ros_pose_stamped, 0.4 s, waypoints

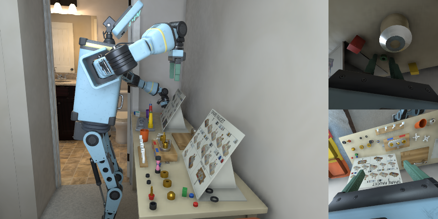R 337 -428 1232, 0 0 -100, 0 100 0, 110. L 509 515 816, 25 -32 -91, 79 61 0, 34. Base. Camera 119 -1464 1317, 16 96 -22, 99 -16 4
right_pose: {position: {x: 0.3370, y: -0.4281, z: 1.2319}, orientation: {x: 0.000, y: 1.000, z: 0.001, w: 0.000}}
right_gripper: {position: 0.1100}
left_pose: {position: {x: 0.5094, y: 0.5149, z: 0.8163}, orientation: {x: 0.431, y: 0.878, z: -0.091, w: 0.188}}
left_gripper: {position: 0.0339}
base: {forward: 0.0000, left: 0.0000, turn_left: 0.000}

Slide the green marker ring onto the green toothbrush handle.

right_pose: {position: {x: 0.3366, y: -0.4284, z: 1.2320}, orientation: {x: 0.000, y: 1.000, z: 0.001, w: 0.000}}
left_pose: {position: {x: 0.5093, y: 0.5152, z: 0.8160}, orientation: {x: 0.431, y: 0.878, z: -0.091, w: 0.188}}
left_gripper: {position: 0.0026}
base: {forward: -0.0001, left: -0.0001, turn_left: 0.000}
